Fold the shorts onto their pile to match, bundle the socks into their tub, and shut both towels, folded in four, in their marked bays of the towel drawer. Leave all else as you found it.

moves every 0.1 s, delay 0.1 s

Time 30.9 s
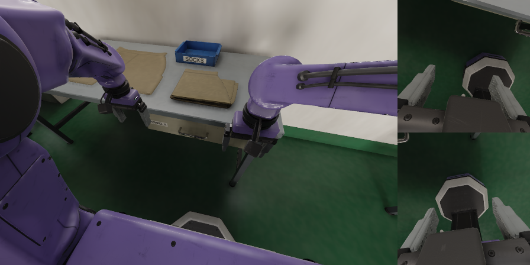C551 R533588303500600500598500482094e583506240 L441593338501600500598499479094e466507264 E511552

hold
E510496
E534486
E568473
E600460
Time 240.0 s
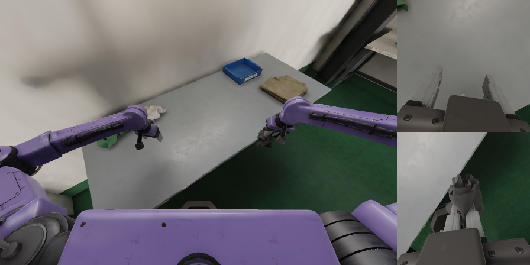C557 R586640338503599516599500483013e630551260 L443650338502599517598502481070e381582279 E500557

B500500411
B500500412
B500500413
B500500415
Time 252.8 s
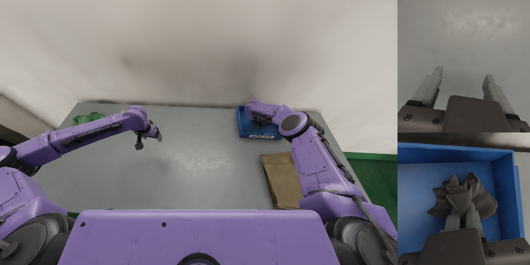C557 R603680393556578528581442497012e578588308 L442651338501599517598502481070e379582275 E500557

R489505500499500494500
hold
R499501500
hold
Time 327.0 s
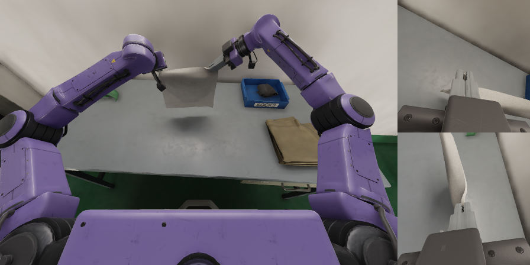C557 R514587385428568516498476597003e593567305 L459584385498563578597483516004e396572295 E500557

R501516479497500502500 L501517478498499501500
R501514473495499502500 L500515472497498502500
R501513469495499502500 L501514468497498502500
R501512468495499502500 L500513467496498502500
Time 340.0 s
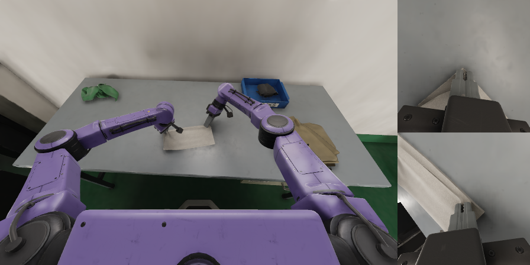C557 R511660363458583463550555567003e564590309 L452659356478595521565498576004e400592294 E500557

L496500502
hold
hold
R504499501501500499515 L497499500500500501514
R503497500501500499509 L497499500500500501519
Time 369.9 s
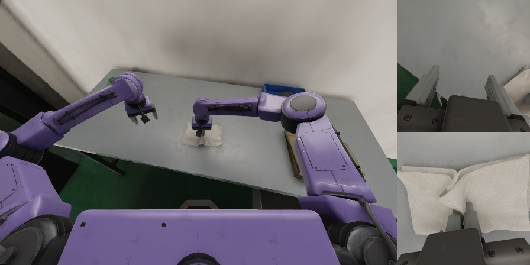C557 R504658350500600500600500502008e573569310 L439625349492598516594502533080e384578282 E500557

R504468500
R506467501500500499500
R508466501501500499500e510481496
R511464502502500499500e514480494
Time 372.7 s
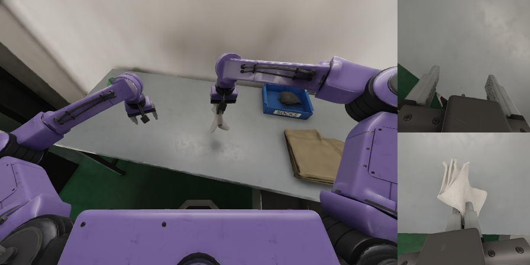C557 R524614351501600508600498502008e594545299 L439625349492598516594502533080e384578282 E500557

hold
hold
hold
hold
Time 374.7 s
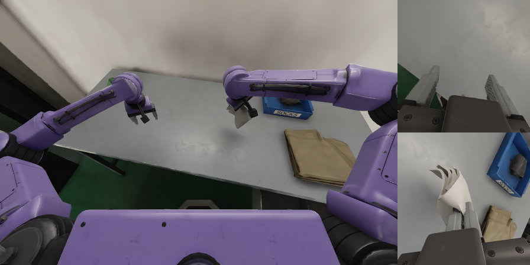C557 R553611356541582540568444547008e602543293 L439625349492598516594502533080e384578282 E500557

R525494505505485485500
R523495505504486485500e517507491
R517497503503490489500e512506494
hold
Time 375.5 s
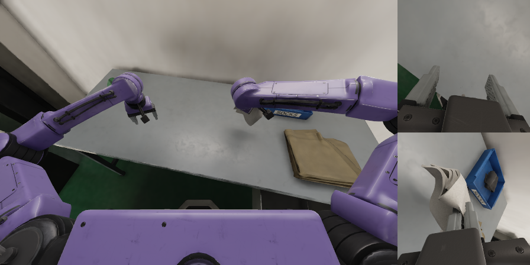C557 R563610358547571553546429554008e608545290 L439625349492598516594502533080e384578282 E500557

R500499500500499499500
hold
hold
R500500500
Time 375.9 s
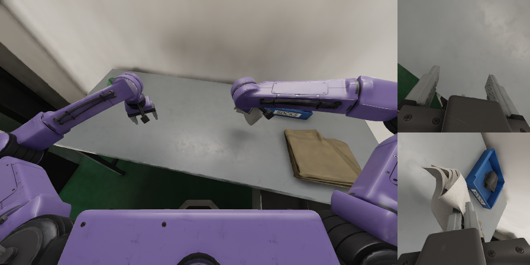C557 R563610358547571553546429554008e608545290 L439625349492598516594502533080e384578282 E500557

hold
hold
hold
hold
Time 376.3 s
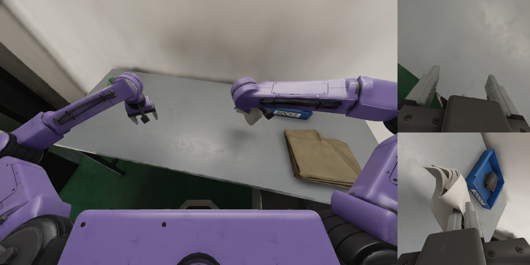C557 R563610358547571553546429554008e608545290 L439625349492598516594502533080e384578282 E500557

B500500499
B500500494
B500500484
B500500473
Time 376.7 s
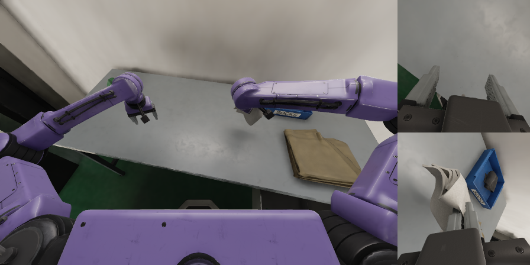C557 R563610358547571553546429554008e609545289 L440625349493598516594502533080e385578283 E500557

L502500500 B500500464
R502500499 B500500455
L502500500 B500500447
B500500439
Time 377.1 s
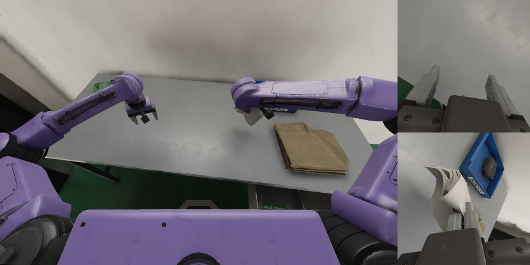C557 R563610358547571553545429554008e609545288 L440625349493598516594502533080e386578285 E500557

R501499499501501500500 L501499500 B500500433
B500500428
R501500500 L501499500 B500500423
R501500500 B500500420
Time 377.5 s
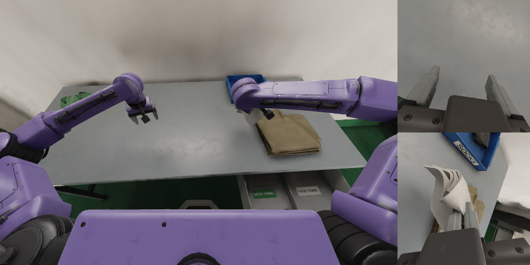C557 R563610358547570553545429554008e610545287 L440625349493598516594502533080e386578286 E500557

B500500417
R501500499500501501500 B500500416
B500500416
B500500417
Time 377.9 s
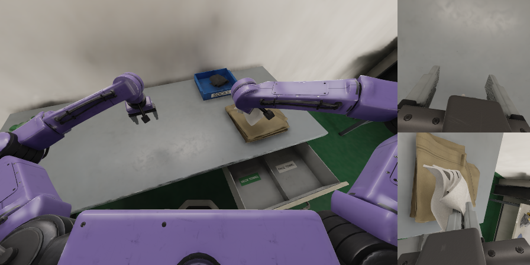C557 R563610358547571553546429554008e610545287 L440625349492598516594502533080e386578286 E500557

L500500500 B500500420
B500500423
B500500428
B500500434
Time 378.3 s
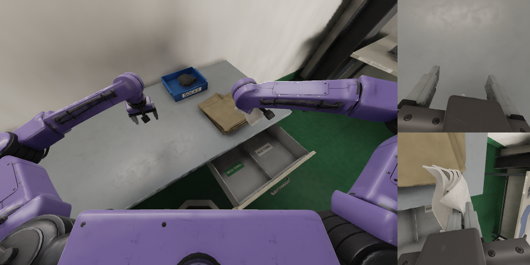C557 R563610358547571553546429554008e610545287 L440625349492598516594502533080e386578286 E500557

R499499500 B500500441
L499500499 B500500448
B500500457
B500500466
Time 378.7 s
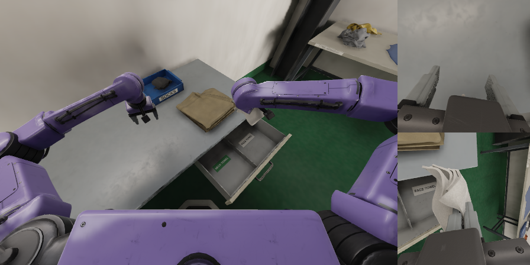C557 R563610358547571553546429554008e609545289 L440625349492598516594502533080e385578284 E500557

B500500475
R499500500 L499500499 B500500484
R498500501 L498500499
hold
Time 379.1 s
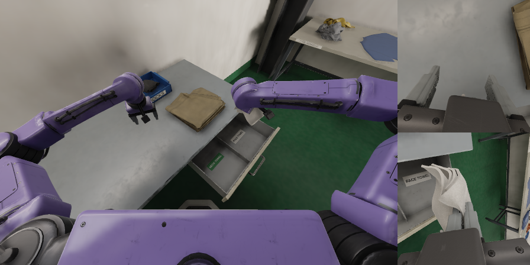C557 R563610358547571553546429554008e608545290 L440625349492598516594502533080e384578282 E500557

hold
hold
hold
hold
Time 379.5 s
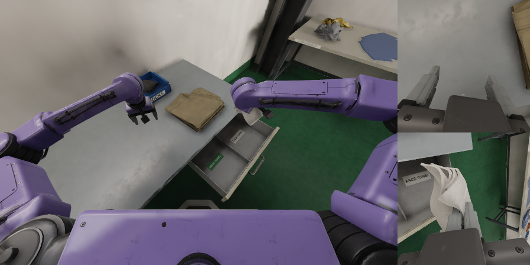C557 R563610358547571553546429554008e608545290 L440625349492598516594502533080e384578282 E500557

hold
hold
hold
hold
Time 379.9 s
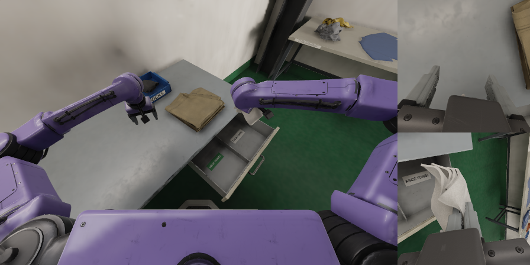C557 R563610358547571553546429554008e608545290 L440625349492598516594502533080e384578282 E500557

hold
hold
R510512507501501499500
R520523514502501499500
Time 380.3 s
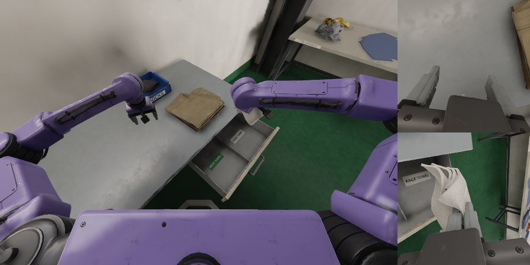C557 R563610359547571553546429554008e607545291 L440625349492598516594502533080e384578282 E500557

R529533520503501498500
R531537521504500498500e510525502
R530539521504500497500
R527540521504500497500
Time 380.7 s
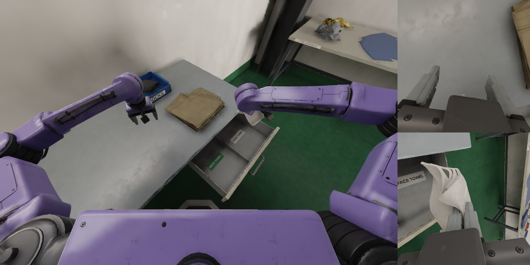C557 R571620365549568554545427552008e610552291 L440625349492598516594502533080e384578282 E500557

R525541522504500497500
R523541522504500497500
R522541522505500497500e496524509
R521542521505500497500
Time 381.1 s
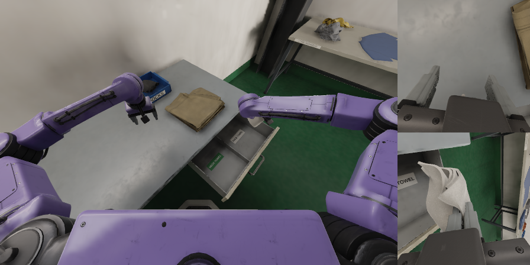C557 R580634372552564556542423549008e609559294 L440625349492598516594502533080e384578282 E500557

R520543521
R519543521504499497500
R518544521504499497500
R517542519504499497500e487527511
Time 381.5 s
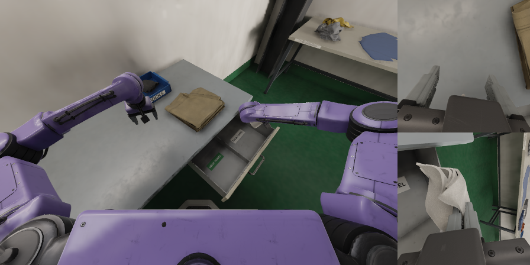C557 R586648380554560559540420546008e605567298 L440625349492598516594502533080e384577282 E500557

R512531514
R507516507502500499500
hold
hold
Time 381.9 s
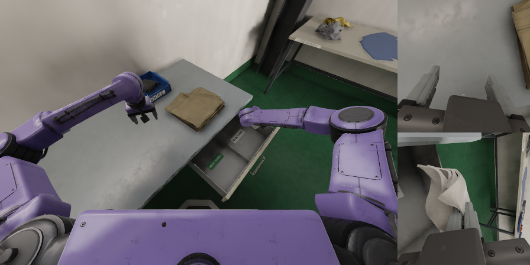C557 R590657384555558560538418544008e603571300 L439625349492598516594502533080e384577282 E500557

R500500500
hold
R500500500501500499500
R500500500
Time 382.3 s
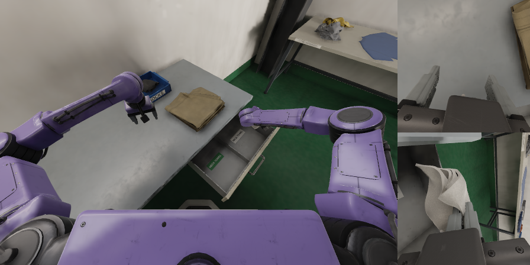C557 R590657384555558560538418543008e603572300 L440624349492598516594502533080e384577282 E500557

hold
hold
hold
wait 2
R510490509
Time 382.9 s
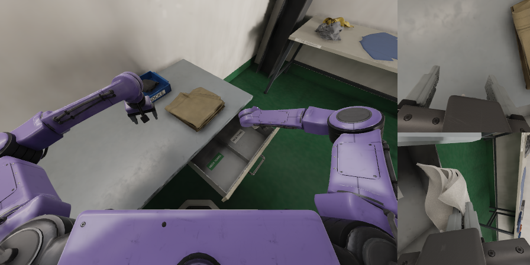C557 R590657384555557561538418543008e603572300 L440624349492598516594502533080e384577282 E500557

R519482517
R526477525
R527479527
R526486528
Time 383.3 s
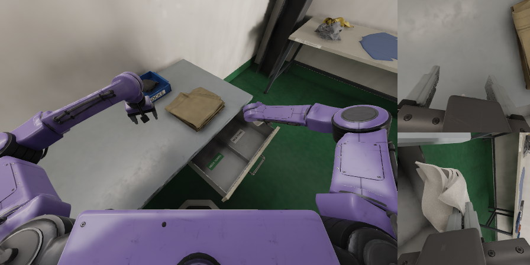C557 R597651391555557561538418543008e604569300 L440624349492598516594502533080e384577282 E500557

R526493528
R526501529
R527507530
R526512528
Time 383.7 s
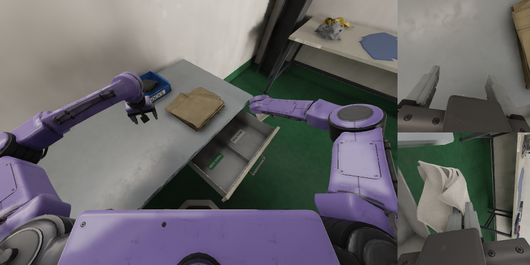C557 R606650401555557560538418543008e601571301 L440624349492598516594502533080e384577282 E500557

R523515525
R516517518
R508520510e487522504
R500523501e491520502
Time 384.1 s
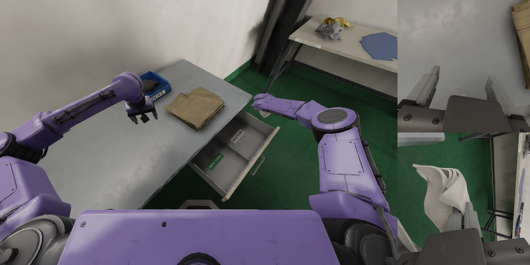C557 R612656407555557561538418543008e595578304 L440625349492598516594502533080e384577282 E500557

R494526494
R490526490
R488524487
R486519485
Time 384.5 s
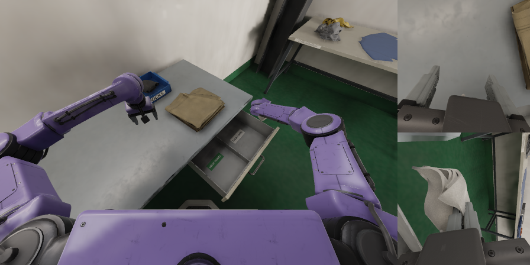C557 R610665405555557561538418543008e593584304 L439625349492598516594502533080e384578282 E500557

R484514482
R481509479
R479507476
R478507475e509497496
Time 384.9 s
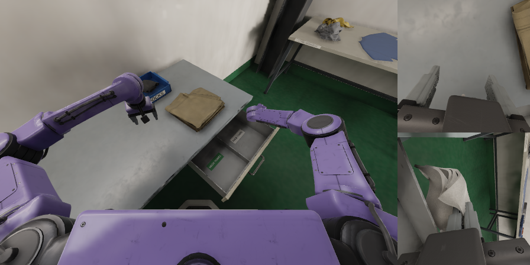C557 R604669398555557561538418543008e595583304 L440625349492598516594502533080e384578282 E500557

R479508475
R479510477500500500500
R480512479499500501500
R481514480498500501500
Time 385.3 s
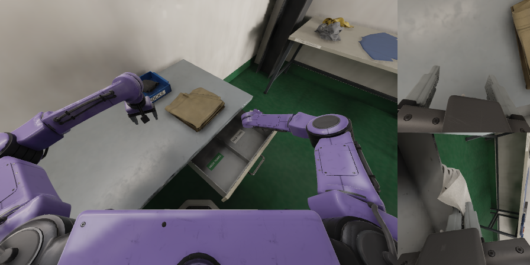C557 R597672391555557561538418543008e597582303 L440625349492598516594502533080e384578282 E500557

R483515481497500502500
R484517482497500502500
R485518483497500503500
R484520484497500503500
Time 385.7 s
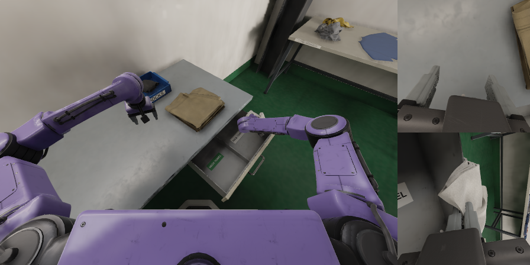C557 R591677385553560559539420546008e597584303 L440625349492598516594502533080e384577282 E500557

R484520483496500504500
R483520482495500504500
R483519481494500505500
R483518481494500506500e501507498
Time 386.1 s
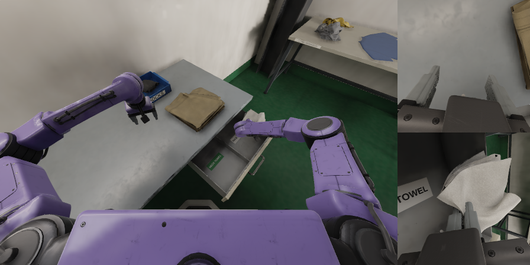C557 R586684379551565556543424550008e595586303 L440625349492598516594502533080e384577282 E500557

R483517481494500506500
R483517481494500506500
R483517482494500506500
R488512486
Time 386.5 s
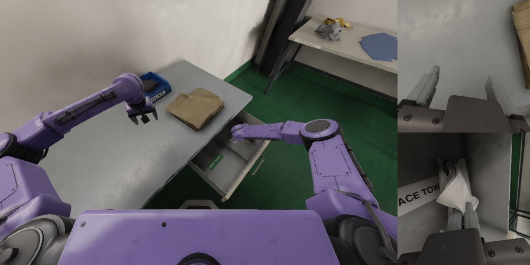C557 R580690372546572552547431554008e595588303 L439625349492598516594502533080e384578282 E500557

R493506492497500503500
R498502497
hold
hold
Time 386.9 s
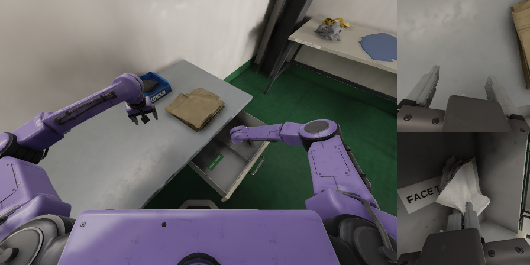C557 R578692370545574550549433556008e595588303 L440626349492598516594502533080e384578282 E500557

hold
R496503495497500502500
R492506490495500504500
R489509487494500506500
R487510485493500507500
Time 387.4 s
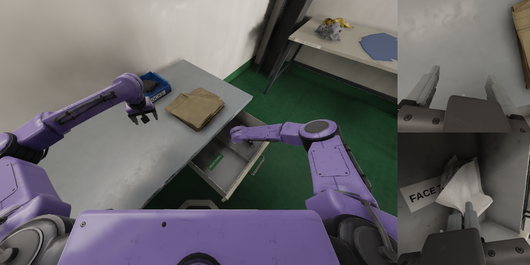C557 R577693369543577548550436558008e595588302 L440626349492598516594502533080e384578282 E500557

R487511485493500507500
R487512486493500506500
R488513487493500506500
R488513488493500506500
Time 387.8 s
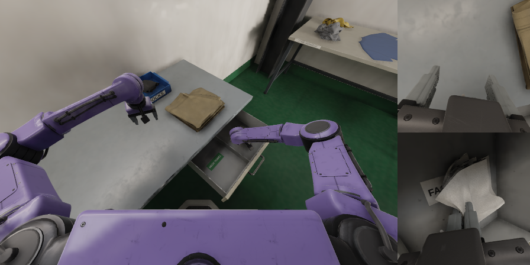C557 R573697364538583542554444562008e595589302 L440626349492598516594502533080e384578282 E500557

R488513488493500506500e501507498
R489512488494500506500
R492509491
hold
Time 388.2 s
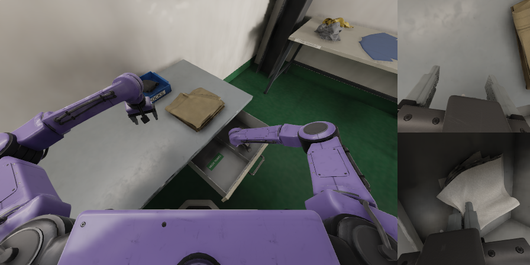C557 R569700360532587536557452566008e596590302 L440625349492598516594502533080e384578282 E500557

hold
hold
hold
R500500500499500500514
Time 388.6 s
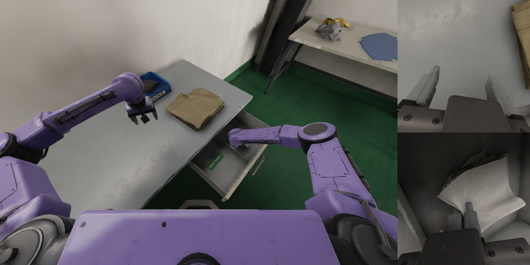C557 R568701359531588535558453566008e596591302 L440625349492598516594502533080e384578282 E500557

R500499500499500500515
R501498500
R501498500499500501511
R501498500
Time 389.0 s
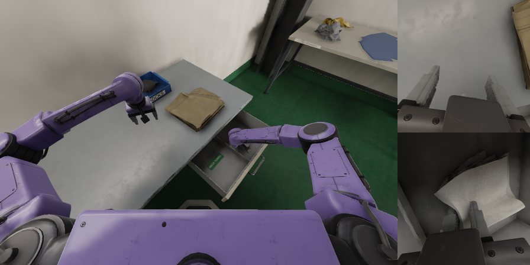C557 R568701359531589534558453567034e596590302 L440625349492598516594502533080e384578282 E500557

R500497500499500501504
R498493498499500501500
R495488496499500501503
R494483494499500501500
